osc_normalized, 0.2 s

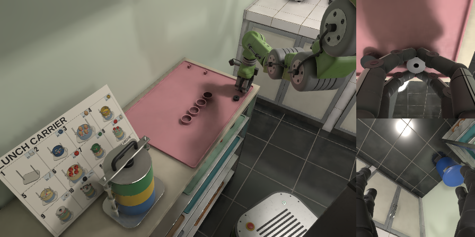R 409 -399 200, 0 0 -100, 42 91 0, 126, tips 18 -74 147, 18 74 147, -18 74 147, -18 -74 147. L 540 -33 25, 0 0 -100, 41 -91 0, 0, tips 19 8 145, 18 -7 145, -18 -8 145, -18 8 145. Base. Camera -148 760 859, 59 -37 -72, -53 -85 0

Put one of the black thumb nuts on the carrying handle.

[0.000, 0.000, 0.000, 0.000, 0.000, 0.000, -1.00, 0.000, 0.000, 0.000, 0.000, 0.000, 0.000, 0.000, 0.000, 0.000, 0.000, 0.000, 0.000, 0.003, -0.003, 0.138, 0.000, 0.000, 0.000, 1.00, 0.000, 0.000, 0.000, 0.000, 0.000, 0.000, 0.000, 0.000, 0.000, 0.000, 0.000, 0.000, 0.000, 0.000, 0.000]
